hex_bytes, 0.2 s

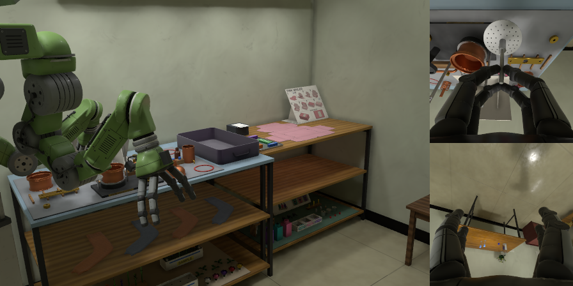R -123 386 842, 30 94 -17, 50 0 87, 126, tips 18 -74 147, 18 74 147, -18 74 147, -18 -74 147. L -561 464 1568, -27 86 43, -84 1 -54, 2, tips 19 9 147, 18 -9 147, -18 -5 145, -18 6 145. Base. Camera 1454, -1 26 96, 100 4 0

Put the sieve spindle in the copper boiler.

8008008008008008000008008008008008008008008008008008008007235C073481C7FD7DEFFF800800800800800800800800800800800800800800800
